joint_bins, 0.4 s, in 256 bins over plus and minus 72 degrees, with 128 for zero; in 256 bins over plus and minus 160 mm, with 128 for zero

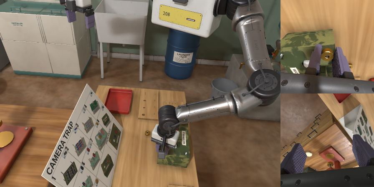R joints 69 59 -48 124 94 -115 62, 410 -300 472, 0 0 -100, 0 100 0, 94. L joints 59 35 -93 87 65 -69 -113, 502 185 92, 0 0 -100, 16 -99 0, 25. Torso joints 505. Base. Camera 1013 372 803, -67 -40 -63, -55 84 4

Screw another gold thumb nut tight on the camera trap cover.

128 128 128 128 128 128 128 255 131 128 124 128 130 130 100 0 128 128 128 128
